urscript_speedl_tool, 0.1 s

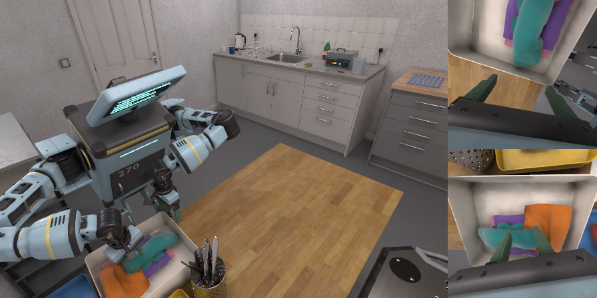R -337 759 497, 10 99 10, -56 14 -82, 44. L -253 739 690, 0 100 0, -74 0 67, 100. Base. Camera 1651, -2 54 84, 100 4 0

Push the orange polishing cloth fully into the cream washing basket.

speedl(in_tool([0.000, 0.000, 0.000, 0.00, 0.00, 0.00]), a=5) # right
rq_move(153) # right
speedl(in_tool([0.000, 0.000, 0.000, 0.00, 0.00, 0.00]), a=5) # left
rq_move(22) # left
set_base([-0.006, 0.045, 0.00])
